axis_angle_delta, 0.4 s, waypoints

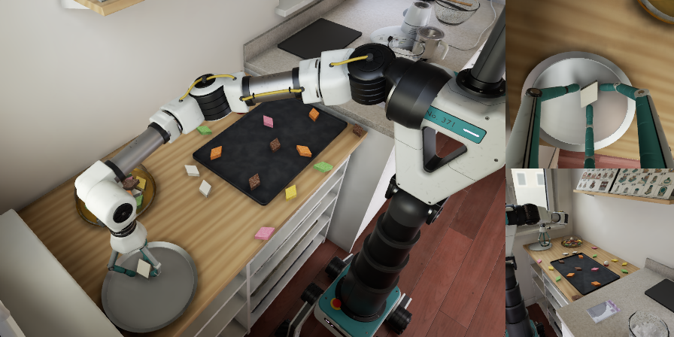R 590 -437 20, 0 0 -100, -97 24 0, 48, tips 0 -31 200, 26 15 199, -26 15 199. Base. Camera 699 83 915, -48 -47 -74, -70 71 0

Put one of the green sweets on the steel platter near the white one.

position: -1.4 -1.4 4.0; rotation: 0.06 0.73 -0.68 0.2; gripper: 5.6; thumb: 0.0 -0.3 0.0; index: 0.3 0.2 0.0; middle: -0.3 0.2 0.0
base: 0.0 0.0 0.1
